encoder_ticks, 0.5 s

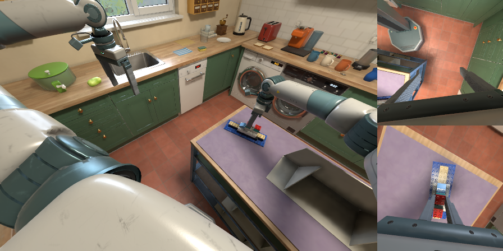R joints 85 9 -100 62 -89 78 -34, 725 -25 965, 0 0 -100, 100 -4 0, 31. L joints 13 105 -4 117 107 -92 25, 400 543 1204, 0 0 -100, 0 100 0, 128. Torso joints 818. Base. Camera 122 42 1538, 54 32 -78, 51 -86 0
3017,2149,915,2752,1032,2938,1657,31,2199,3239,2002,3378,3266,1003,2333,128,818,0,0,2048

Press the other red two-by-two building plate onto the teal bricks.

3017,2148,915,2748,1032,2938,1654,45,2199,3239,2002,3378,3266,1003,2333,128,818,0,0,2048
